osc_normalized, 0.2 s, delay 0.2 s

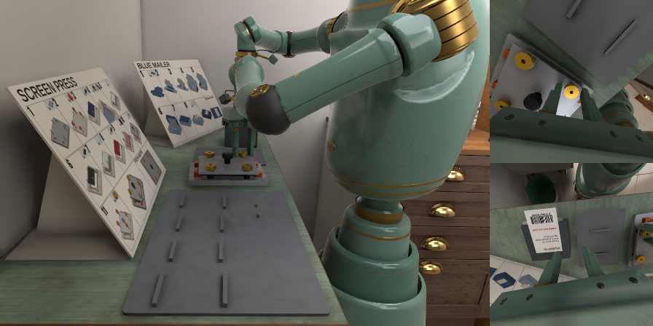R 361 -299 162, 0 0 -100, -13 99 0, 40. L 372 -78 55, 0 0 -100, -90 -44 0, 36. Base. Camera 429 876 334, -6 -95 -31, -100 5 5

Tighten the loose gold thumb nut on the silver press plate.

[0.000, 0.000, 0.000, 0.000, 0.000, 0.000, 0.27, 0.004, -0.005, 0.002, 0.001, 0.000, 0.617, 0.35, 0.000, 0.000, 0.000]
